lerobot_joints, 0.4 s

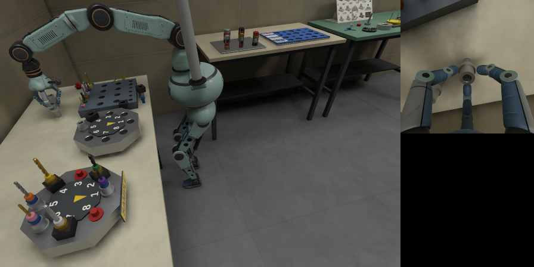R joints -21 57 47 -3 69 -31, 622 249 930, 0 1 -100, 60 80 1, 40, tips 0 -28 146, 25 15 145, -24 14 146. Torso joints 287. Base. Camera -53 1188 1437, -3 -77 -63, -100 8 -5
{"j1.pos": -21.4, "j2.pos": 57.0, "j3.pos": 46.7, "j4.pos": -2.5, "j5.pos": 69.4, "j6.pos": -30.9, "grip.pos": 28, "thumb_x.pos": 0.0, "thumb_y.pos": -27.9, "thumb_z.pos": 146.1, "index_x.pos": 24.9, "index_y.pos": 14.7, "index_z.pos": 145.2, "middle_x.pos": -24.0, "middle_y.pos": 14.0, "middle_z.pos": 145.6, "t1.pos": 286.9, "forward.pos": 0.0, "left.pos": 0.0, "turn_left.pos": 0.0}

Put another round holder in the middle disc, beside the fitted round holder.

{"j1.pos": -21.4, "j2.pos": 57.2, "j3.pos": 46.8, "j4.pos": -2.5, "j5.pos": 69.1, "j6.pos": -30.9, "grip.pos": 29, "thumb_x.pos": 0.0, "thumb_y.pos": -28.6, "thumb_z.pos": 146.8, "index_x.pos": 25.5, "index_y.pos": 14.6, "index_z.pos": 147.0, "middle_x.pos": -25.6, "middle_y.pos": 14.9, "middle_z.pos": 146.5, "t1.pos": 286.9, "forward.pos": -0.1, "left.pos": 0.0, "turn_left.pos": 0.0}
